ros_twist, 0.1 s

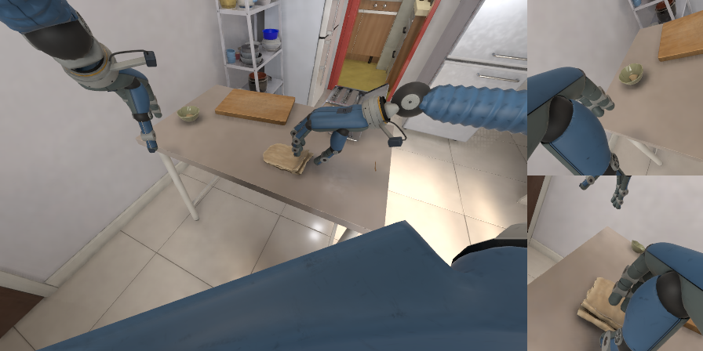R 532 -344 55, 16 20 -97, 65 71 26, 50, tips 26 37 198, 37 113 199, 7 113 199, -22 114 194. L 697 136 167, 0 0 -100, -100 0 0, 154, tips 26 17 196, 37 -167 198, 7 -168 200, -22 -169 194. Camera 92 -29 521, 63 -21 -74, -32 -95 0

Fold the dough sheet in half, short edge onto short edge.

right_twist: {linear: {x: 0.008, y: 0.001, z: 0.016}, angular: {x: -0.23, y: 0.22, z: -0.10}}
right_gripper: {position: 0.057}
right_thumb: {thumb_x: -0.004, thumb_y: -0.011, thumb_z: 0.000}
right_index: {index_x: 0.000, index_y: 0.000, index_z: 0.000}
right_middle: {middle_x: 0.000, middle_y: 0.010, middle_z: 0.000}
right_ring: {ring_x: 0.000, ring_y: 0.013, ring_z: 0.000}
left_twist: {linear: {x: 0.000, y: 0.000, z: 0.000}, angular: {x: 0.00, y: 0.00, z: 0.00}}
left_gripper: {position: 0.154}
left_thumb: {thumb_x: 0.000, thumb_y: 0.000, thumb_z: 0.000}
left_index: {index_x: 0.000, index_y: 0.000, index_z: 0.000}
left_middle: {middle_x: 0.000, middle_y: 0.000, middle_z: 0.000}
left_ring: {ring_x: 0.000, ring_y: 0.000, ring_z: 0.000}
